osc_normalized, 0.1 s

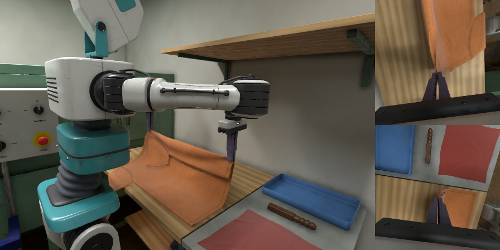R 484 -286 957, 5 0 -100, -100 0 -5, 4. L 483 338 956, 0 0 -100, -100 0 0, 7. Base. Camera -173 -727 1257, 66 72 -21, 74 -67 3

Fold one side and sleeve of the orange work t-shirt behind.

[0.014, -0.001, -0.010, 0.000, 0.000, 0.000, 0.95, 0.012, -0.001, -0.011, 0.002, -0.007, 0.000, 0.88, 0.000, 0.000, 0.000]
